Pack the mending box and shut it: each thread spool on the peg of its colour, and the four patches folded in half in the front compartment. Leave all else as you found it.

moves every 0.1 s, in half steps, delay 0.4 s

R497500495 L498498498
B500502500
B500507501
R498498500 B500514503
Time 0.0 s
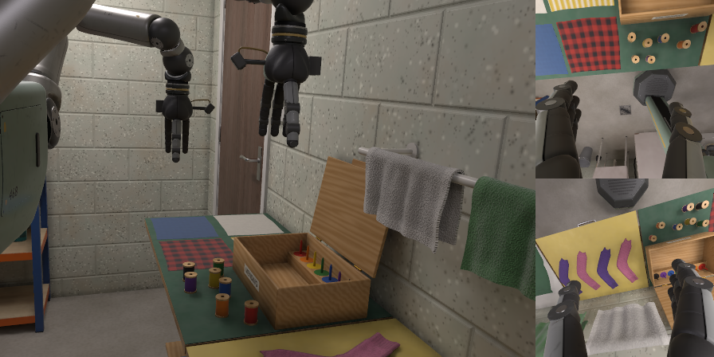C512 R507521450500600500482500598126t500425645i523574647m500574647r477574647e443462405 L441548549499600499517500402126t500576645i523426647m500426647r477426647e365465548

B500522504
B501528506
B501535507
B500541508
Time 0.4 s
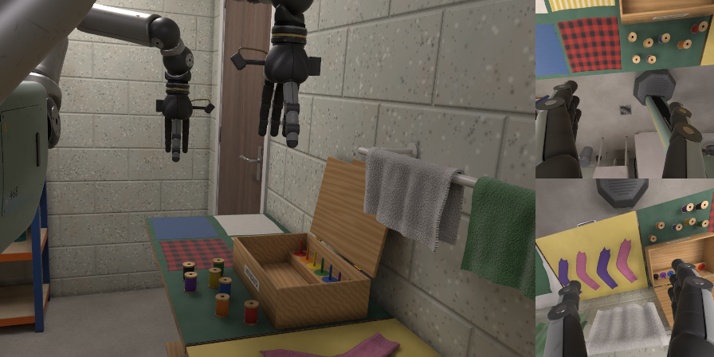C512 R506521452500600500482500598126t500425645i523574647m500574647r477574647e443462408 L440548551499600500518500402126t500576645i523426647m500426647r477426647e364465551

B500547509
B501550509
B501555510
B500557511
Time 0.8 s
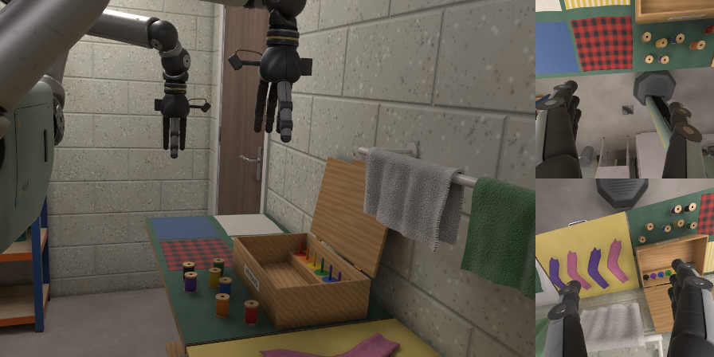C512 R503521470500600500480500598126t500425645i523574647m500574647r477574647e441462425 L435548568499600500520500402126t500576645i523426647m500426647r477426647e359465566

B500561512
L496498497 B500563512
B500565512
B501563512
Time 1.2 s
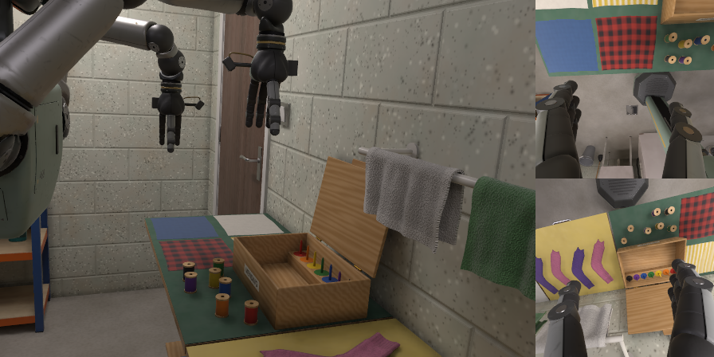C512 R498521497500600500477500597126t500425645i523574647m500574647r477574647e437462450 L427549593499600499523500403126t500576645i523426647m500426647r477426647e351465588

B501562512
R499500492 B500561512
B500560512
B501556511
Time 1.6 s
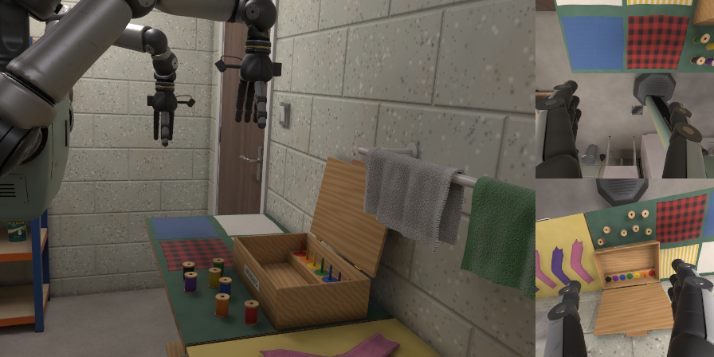C512 R490521530500600499473501596126t500425645i523574647m500574647r477574647e431462479 L415549623499600499526499403126t500576645i523426647m500426647r477426647e340465615

B501552510
B500548509
B500542508
B501537507
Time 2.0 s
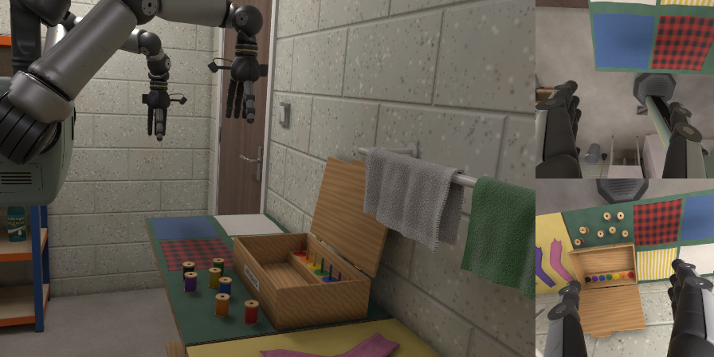C512 R482521559500600499470501595126t500425645i523574647m500574647r477574647e425462506 L404549649499600499530499404126t500576645i523426647m500426647r477426647e329464639

B501531506
B500524505
B500517504
B500511502
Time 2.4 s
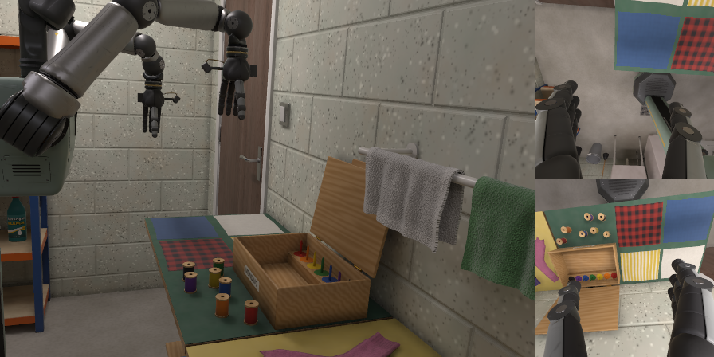C512 R475521580500600499467501595126t500425645i523574647m500574647r477574647e420462526 L395549669499600499532499405126t500576645i523426647m500426647r477426647e321464656

hold
hold
hold
hold
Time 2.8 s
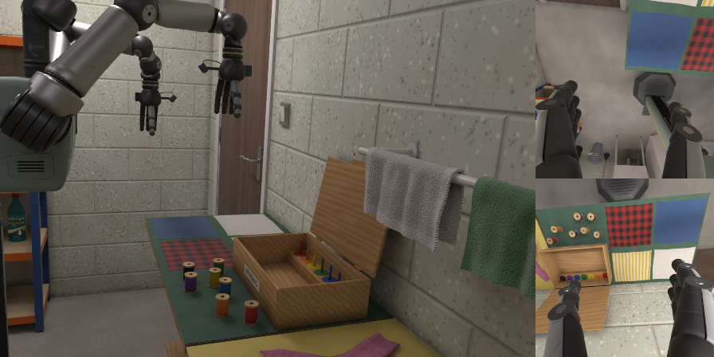C512 R472521590500600499466501594126t500425645i523574647m500574647r477574647e417462535 L391549677499600499533499406126t500576645i523426647m500426647r477426647e317464664

hold
hold
Ri500503499r500503499
Ri500512495r500512495
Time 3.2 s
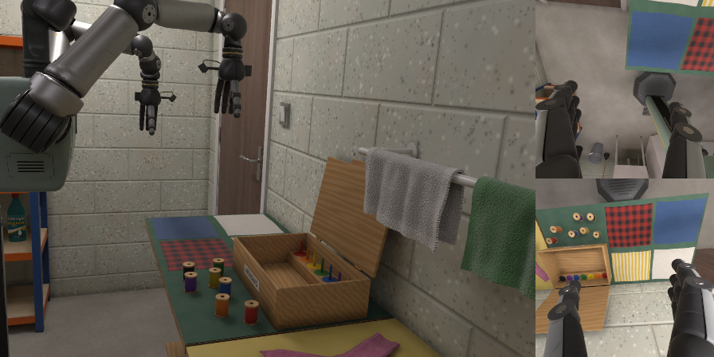C512 R472521589500600500466500594126t500425645i523574647m500574647r477574647e417462535 L391548676499600499533500406126t500576645i523426647m500426647r477426647e317464664

Ri500518491r500518491
Ri500518490r500518490
Ri500518487r500518487
hold
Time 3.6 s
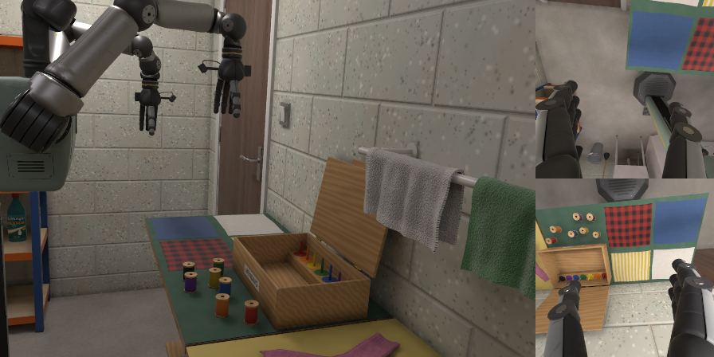C512 R472521590500600499466500594126t500425645i523578645m500574647r477578645e417462535 L391549677499600499533499406126t500576645i523426647m500426647r477426647e317465664

hold
hold
R498508489t500501500
R495520483501500496500t500504500i500503497m500496500r500503497
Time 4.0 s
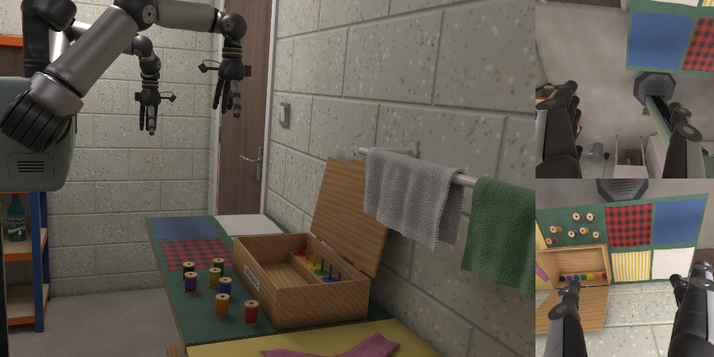C512 R472521589500600500466500594126t500424645i523598633m500574647r477598633e417462535 L391549677499600499533500406126t500576645i523426647m500426647r477426647e317465664

R492534474503500494500t500507500m500493500e539490428
R492544466503500492500t500510500m500490500e535486413
R487556459504500490500t500511500m500490500e536492407
R485566459506500489500t500509500m500490500e542504408
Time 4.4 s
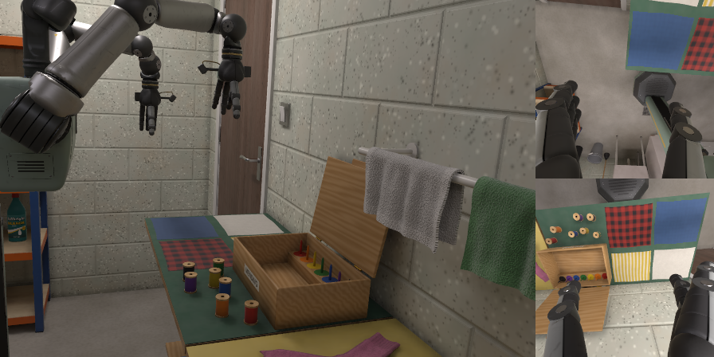C512 R472523588501600500466501594126t500426645i523600632m500573647r477600632e420462531 L391549677499600499533499406126t500576645i523426647m500426647r477426647e317465664

R483574457506500487500t500508499m500489499
R485572455506500487500t500506499m500489499
R486574453506500489500t500506500m500489500
R486572453504500489500t500507500m500490500
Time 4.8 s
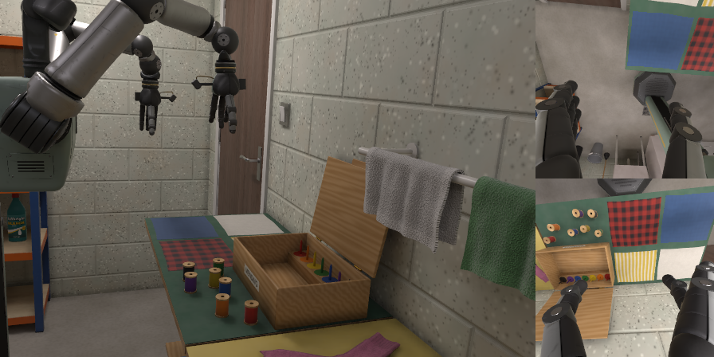C512 R470536581508600502467501594105t500438646i523599632m500560647r477599632e428460510 L391548677499600499533499406126t500576645i523426647m500426647r477426647e317464664

R486574453504500489500t500508500m500489500e523524451
R485574455506500489500t500509500m500489500e520524457
R485572455506500489500t500509500m500489500e521524463
R486572453504500487500t500509500m500495500
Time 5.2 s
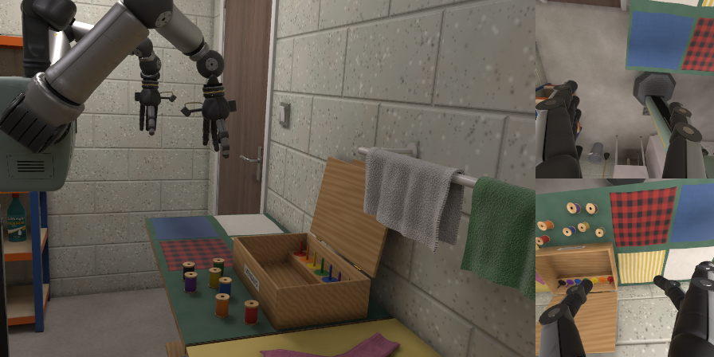C512 R467552572517598506467500594085t500444645i523599632m500547647r477599632e436465496 L391549677499600499533499406126t500576645i523426647m500426647r477426647e317465664

R488574453504500487500t500509500m500496500
R487576455504500487500t500508500
R491574458504500489500t500509500
R493578458506500489500t500504500
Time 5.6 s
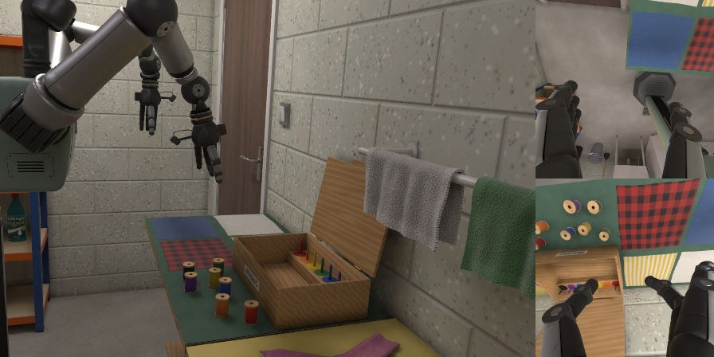C512 R464568562526596509467500594064t500454645i523599632m500535646r477599632e440470487 L391548677499600499533499406126t500576645i523426647m500426647r477426647e317464664

R500578464504500490500t500505500e539560486
R505576470503500492500t500503499i500503497m500495499r500503497e540570491
R510570477503500494500t500501500i500504497m500499500r500504497e539576486
R511558484501500494500t500501500i500503498r500503498e533568487
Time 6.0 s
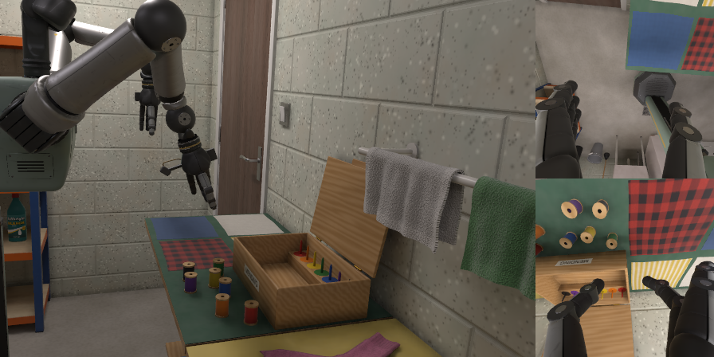C512 R462585553535593512467500594053t500462645i523599632m500534647r477599632e446478483 L391549677499600499533499406126t500576645i523426647m500426647r477426647e317465664

R508540487501500496500i500504496r500504496e519546495
R504526490t500501500i500502498r500502498e509522497
R501512496m500501500e504510499
R498504498500500498500i500503497r500503497
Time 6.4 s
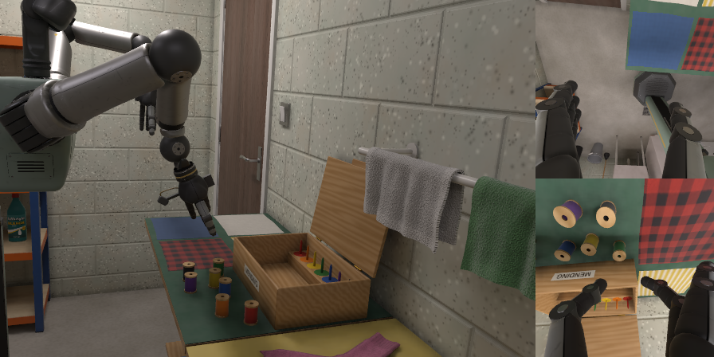C512 R465600549539591514467500594049t500464645i523601631m500532646r477601631e454493480 L391549677499600499533500406126t500576645i523426647m500426647r477426647e317465664

hold
hold
hold
R498498498
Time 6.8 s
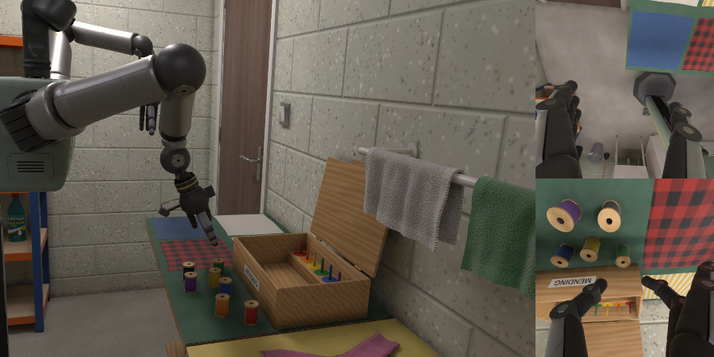C512 R465604548540591514467500594050t500465645i523600631m500532646r477600631e455496480 L391548677499600499533500406126t500576645i523426647m500426647r477426647e317465664

hold
R496496497
hold
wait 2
R500504498t500503500i500502498m500497500r500502498
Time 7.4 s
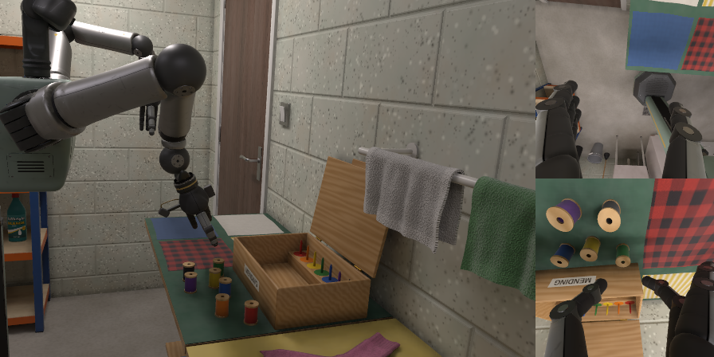C512 R465604548540591514467500594050t500465645i523600631m500533646r477600631e455496480 L391549677499600499533500406126t500576645i523426647m500426647r477426647e317465664

R504510499t500505499m500494499
R506518499t500501500m500499500
R508524499t500503500m500496500e512534492
R512532500t500501500i500504496m500501500r500504496e515550486
R514538498502500500500m500501500
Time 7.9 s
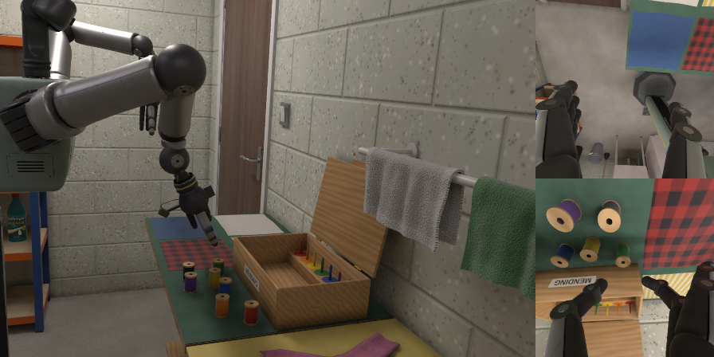C512 R465605548540591514467500594046t500467645i523600632m500530646r477600632e455497480 L391549677499600499533500406126t500576645i523426647m500426647r477426647e317465664

R514540500
R510540502
R506536501
R504528501
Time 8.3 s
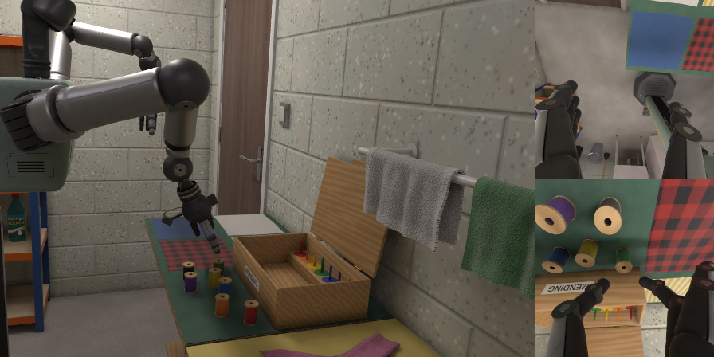C512 R468612548540591514467500594043t500469645i523600632m500529646r477600632e458505479 L391549677499600499533500406126t500576645i523426647m500426647r477426647e317465664

R500520498
R500514498
hold
hold
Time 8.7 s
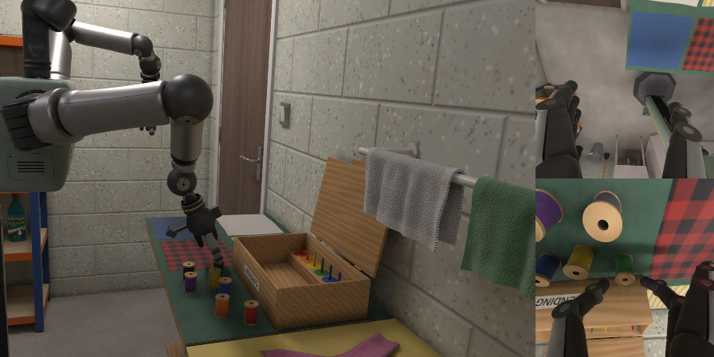C512 R470620549540591514467500594044t500469645i523600632m500530646r477600632e459511480 L391549677499600499533500406126t500576645i523426647m500426647r477426647e317465664

hold
Rt500503500i500503497m500497500r500503497
Rt500505500m500496500
Rm500496500
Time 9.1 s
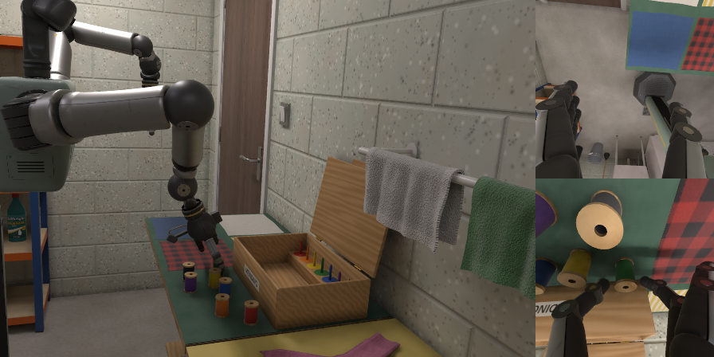C512 R470622549540591514467500594043t500469645i523599632m500530646r477600632e459513480 L391549677499600499533500406126t500576645i523426647m500426647r477426647e317465664

Rt500505500m500496500
Rt500505500m500496500
Rt500505500m500496500
Rt500505500m500496500
Rt500505500m500496500
Rt500502499i500503497m500497499r500503497
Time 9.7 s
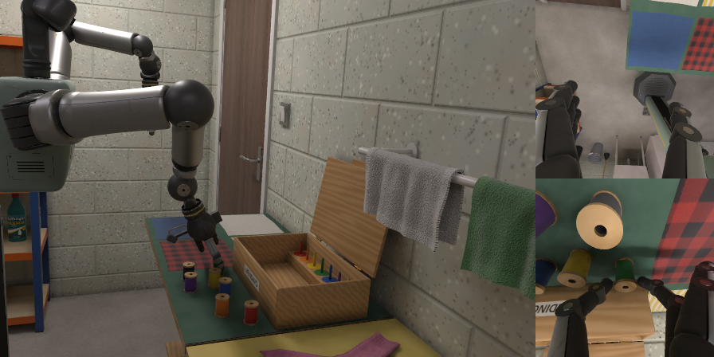C512 R470622549540591514467500594032t500475645i523599632m500525646r477599632e459513480 L391549677499600499533500406126t500576645i523426647m500426647r477426647e317465664

Rt500504498i500501499m500492497r500501499
Rt500507497i500498502m500487496r500498502
Ri500495504r500495504
Rt500508498i500494504r500494504
Ri500494504r500494504
Ri500495503r500495503
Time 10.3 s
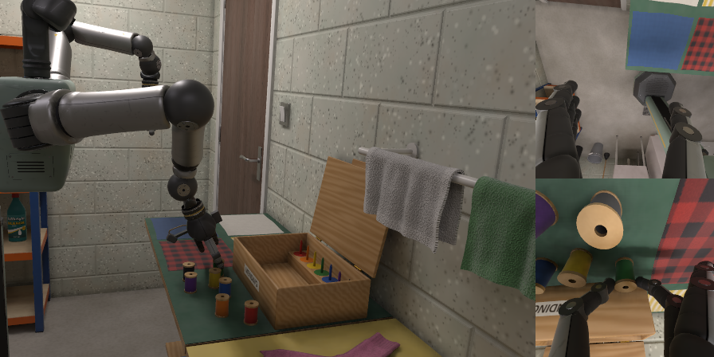C512 R470622549540591514467500594027t500478644i523597634m500522646r477597634e459513480 L391549677499600499533500406126t500576645i523426647m500426647r477426647e317465664

Ri500493504r500493504
hold
R498494498i500493504r500493504
R498486498i500494503r500494503
R498472498
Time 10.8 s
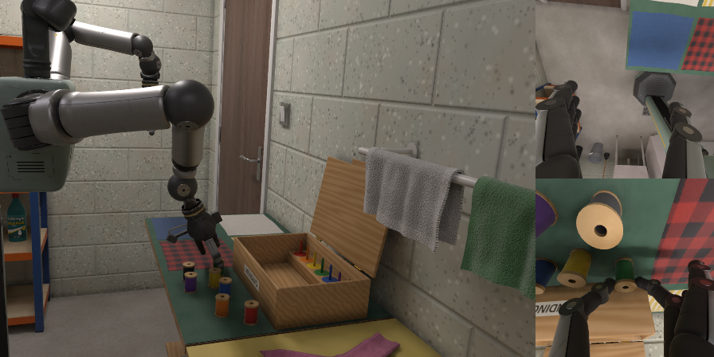C512 R470622549540591514467500594026t500478645i523590639m500522646r477590639e459513480 L391549677499600499533500406126t500576645i523426647m500426647r477426647e317465664

R498456498e492468497
R498442498i500497501r500497501e489458494
R498430500e485454491
R500424500e482450487
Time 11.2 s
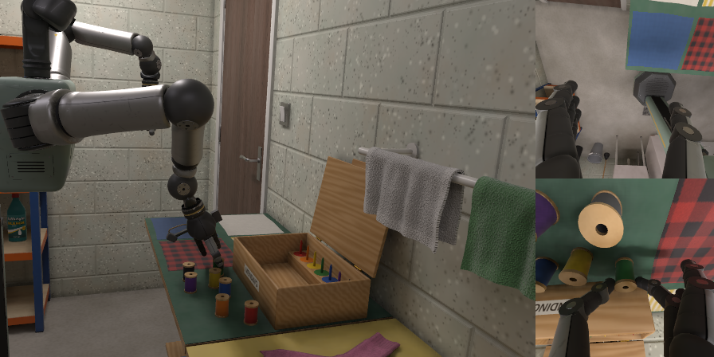C512 R470620548540591514467500594026t500478645i523582644m500522646r477582644e459511479 L391549677499600499533500406126t500576645i523426647m500426647r477426647e317465664

R500422498498500500500e482452487
R511428496e483462483
R528438493e482472475
R548454492e486486473
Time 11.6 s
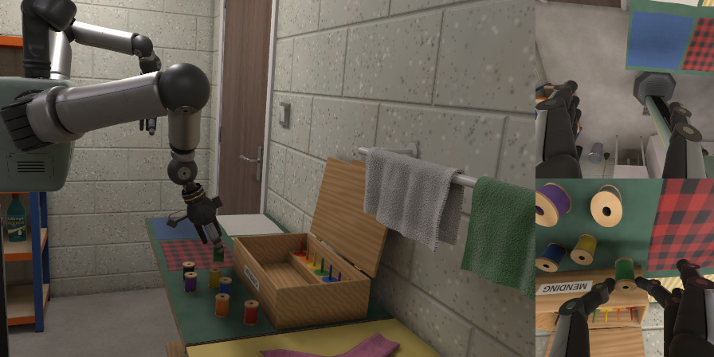C512 R470607549540590515467499594026t500478645i523578645m500522646r477578645e456501476 L391549677499600499533500406126t500576645i523426647m500426647r477426647e317465664

R565478489e494502477
R573496488e499510480
R573502486
R573502486500500500500
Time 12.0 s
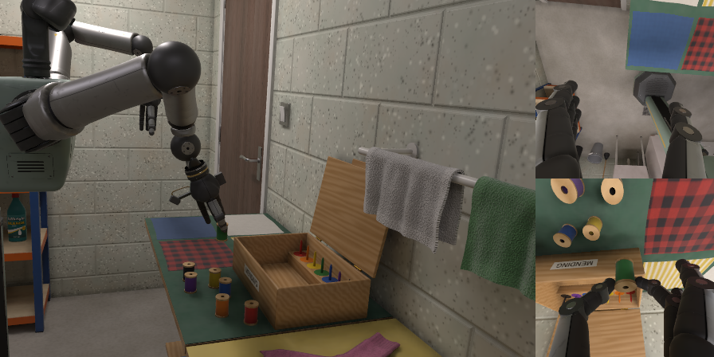C512 R475593548540591514467500594026t500478645i523578645m500522646r477578645e452495471 L391549677499600499533499406126t500576645i523426647m500426647r477426647e317465664

R573502488
R573504488
R573504488
R571506488e508510514
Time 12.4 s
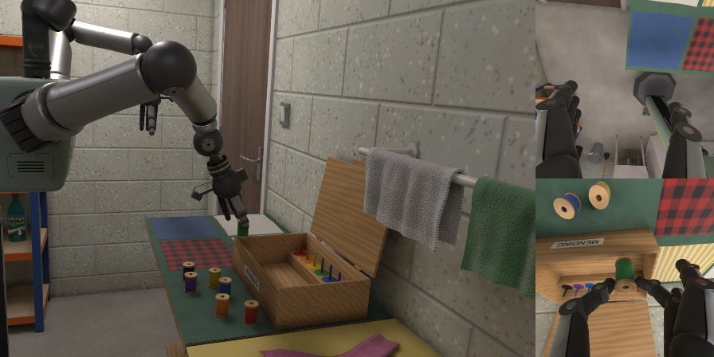C512 R491592545540591514467500594026t500478645i523578645m500522646r477578645e452497468 L391549677499600499533500406126t500576645i523426647m500426647r477426647e317465664

R573508488e509508518
R573508488
R573508488e513528517
R573510486e515536519
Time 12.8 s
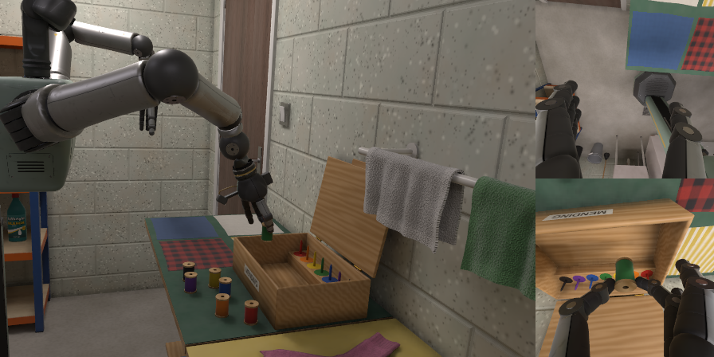C512 R507593543539591514467500594026t500478645i523578645m500522646r477578645e453500469 L391548677499600499533500406126t500576645i523426647m500426647r477426647e317465664

R573510486
R567508489
R556504491
R542504493
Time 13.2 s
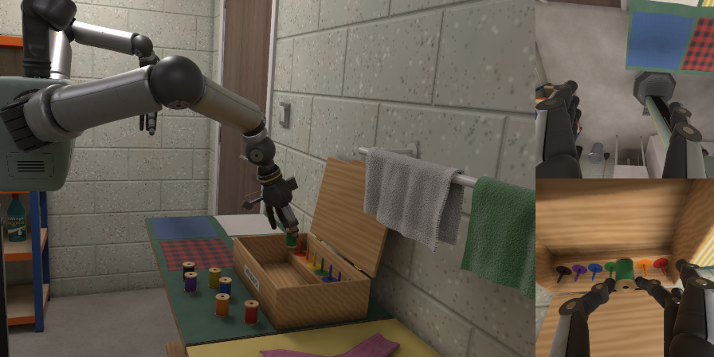C512 R523595541539591514467500594026t500478645i523578645m500522646r477578645e456505473 L391549677499600499533500406126t500576645i523426647m500426647r477426647e317465664

R529502495
R517502495
hold
hold
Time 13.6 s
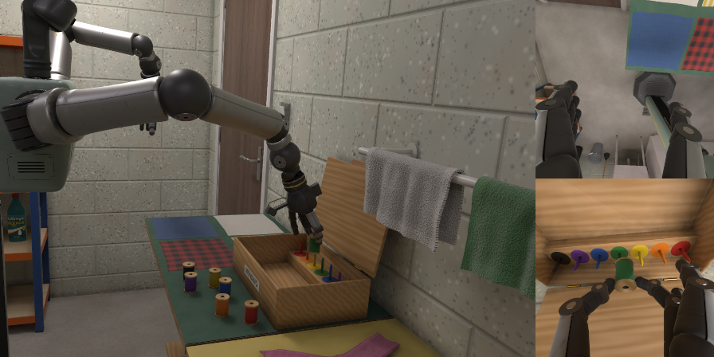C512 R537597538539591514467500594026t500478645i523578645m500522646r477578645e458509478 L391548677499600499533500406126t500576645i523426647m500426647r477426647e316465664

hold
hold
R500502498
R500506498
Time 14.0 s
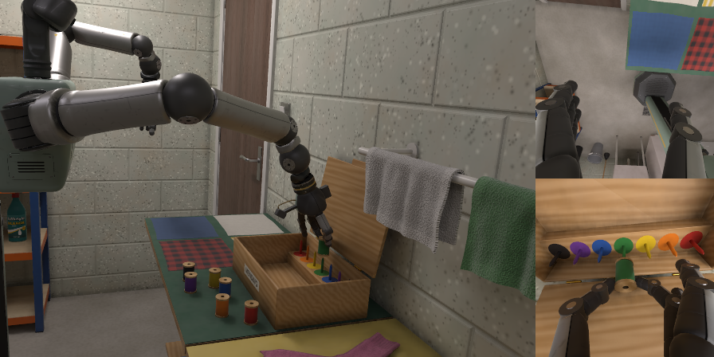C512 R541598538540591514467500594026t500478645i523578645m500522646r477578645e459510479 L391548677499600499533500406126t500576645i523426647m500426647r477426647e316465664

R498510500 L498498498
R498510500
R498510500
R498510498
R498510498
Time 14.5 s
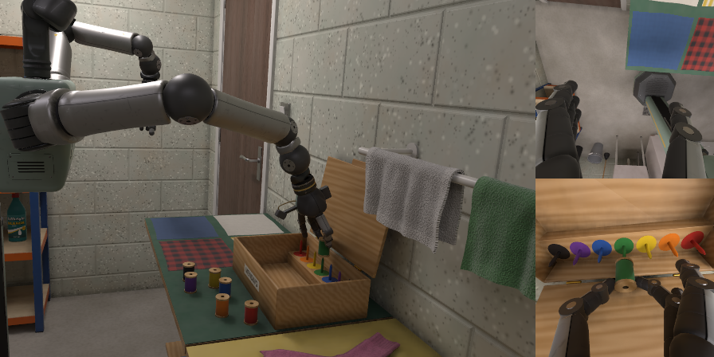C512 R541599538540591514467500594026t500478645i523578645m500522646r477578645e459510480 L391548677499600499533500406126t500576645i523426647m500426647r477426647e317465664

R498510498
R498508498
R498508498
R498510500
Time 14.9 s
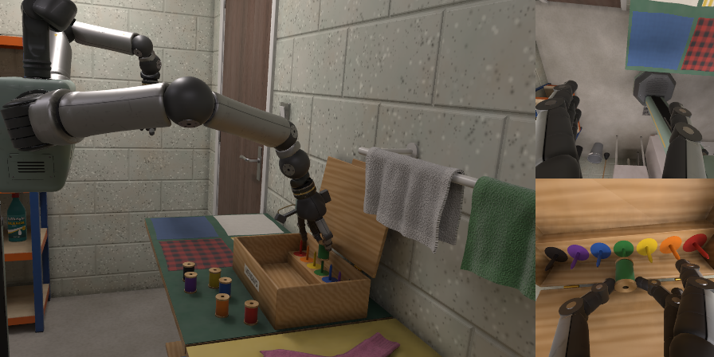C512 R541602538540591514467500594026t500478645i523578645m500522646r477578645e459512480 L391548677499600499533500406126t500576645i523426647m500426647r477426647e316465664

R498508500
R498504500
R498500498
hold
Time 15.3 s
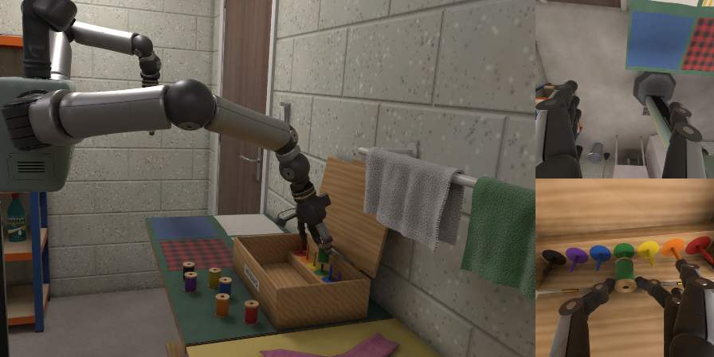C512 R541604538540591514467500594026t500478645i523578645m500522646r477578645e460513480 L391548677499600499533500406126t500576645i523426647m500426647r477426647e316465664

hold
Rt500506498m500490497
Rt500503499m500496499
Rt500499500m500501500
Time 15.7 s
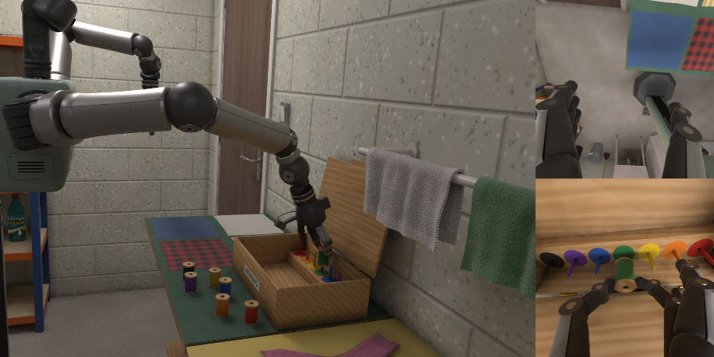C512 R541605538540591514467500594026t500478645i523578645m500522646r477578645e460514480 L391548677499600499533500406126t500576645i523426647m500426647r477426647e316465664

hold
Rt500499500
Rt500499500m500501500
Rt500497500m500502500
Rt500492500i500506497m500506500r500506497
Ri500515492r500513493
Ri500517490r500514492
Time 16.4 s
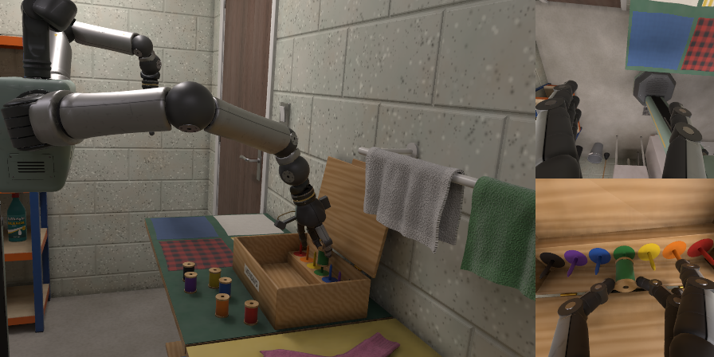C512 R541605538540591514467500594030t500476645i523578645m500524646r477578645e460514480 L391548677499600499533500406126t500576645i523426647m500426647r477426647e316465664

Ri500516490r500513491
Ri500511492r500511492
Ri500507494r500508494
hold
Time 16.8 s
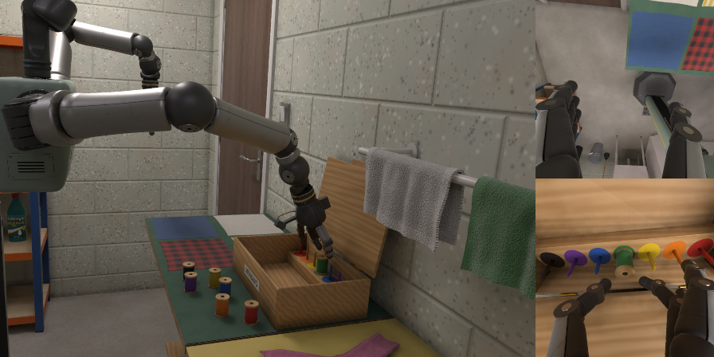C512 R541605538540591514467500594042t500470645i523590639m500529646r477588639e460514480 L391548677499600499533500406126t500576645i523426647m500426647r477426647e316465664

Ri500502498r500504497
hold
Rr500503498
hold
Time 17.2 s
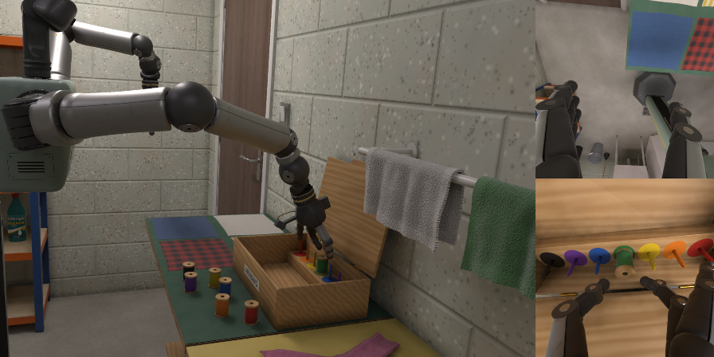C512 R541605538540591514467500594044t500469645i523601631m500530646r477599632e460514480 L391548677499600499533500406126t500576645i523426647m500426647r477426647e316465664

R496492497
R494484497
R489474496
R481464495
R462466496e490474478
R442474496e487476467
